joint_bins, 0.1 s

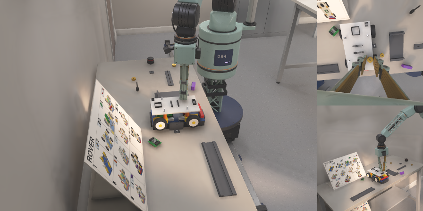R joints 26 44 86 0 51 77, 813 -387 121, 0 0 -100, -98 22 0, 30. Torso joints 104. Base. Camera 1847 -574 798, -81 6 -58, 9 100 -3

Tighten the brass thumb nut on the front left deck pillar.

128 128 128 128 128 97 43 128 128 128 128
